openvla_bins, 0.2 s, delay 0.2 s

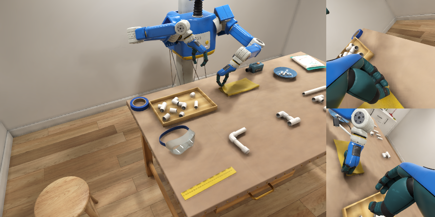R 210 -268 1271, 4 77 63, 85 31 -43, 30, tips 15 24 124, 21 69 125, 4 69 125. L 381 -162 1418, 5 77 63, 97 -19 15, 0, tips 15 -37 124, 20 -53 124, 4 -51 125. Base. Camera 1571, -4 -78 -63

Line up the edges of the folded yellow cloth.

128 128 128 128 128 128 79 128 128 128 128 128 128 128 128 128 135 131 114 127 112 114 0 128 128 128 128 128 128 128 128 128 128 128 128
